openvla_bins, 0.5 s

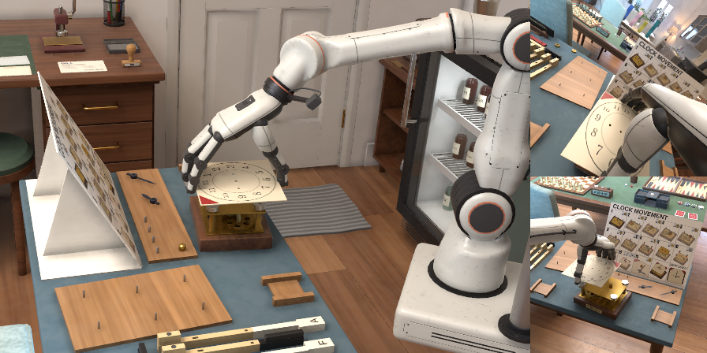R -58 15 1685, -6 91 41, -97 5 -24, 136, tips 22 -28 168, 30 158 171, 6 157 174, -18 158 168, -39 146 147. Base. Camera 913, 7 -89 -45

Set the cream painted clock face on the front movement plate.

96 107 174 127 131 130 255 128 128 128 128 128 128 128 128 128 128 128 128 128 128 128 128 128 128
